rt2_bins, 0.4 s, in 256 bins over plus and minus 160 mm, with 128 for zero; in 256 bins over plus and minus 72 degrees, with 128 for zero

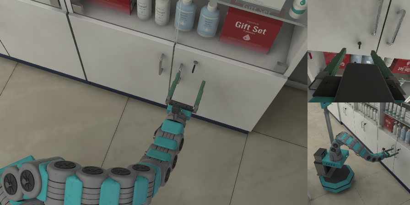R 748 144 565, 72 70 0, -70 72 -1, 80. Camera 334 -356 1828, 19 35 -92, 90 -45 2

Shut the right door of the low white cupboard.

0 100 101 139 128 128 129 0
